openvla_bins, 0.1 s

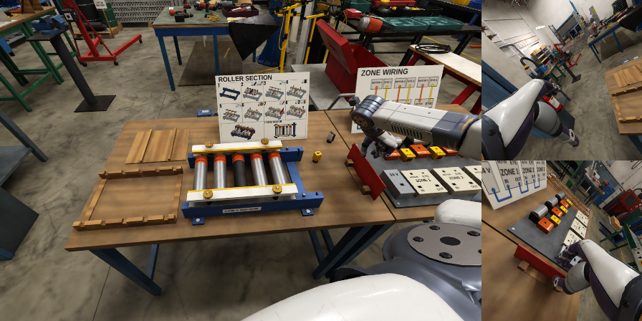R 465 -23 744, 0 69 72, 99 -9 9, 26, tips 15 27 124, 23 68 125, 6 68 125, -10 40 66, -21 39 59. L -530 55 186, -19 35 92, 41 88 -25, 96, tips 15 12 123, 21 -106 124, 4 -106 125, -13 -107 122, -28 -104 102. Base. Camera 657, 0 -69 -72

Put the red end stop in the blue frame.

130 130 130 128 130 130 76 128 128 128 128 128 128 128 128 128 128 128 128 128 128 128 128 128 128 128 128 128 255 128 128 128 128 128 128 128 128 128 128 128 128 128 128 128 128 128 128
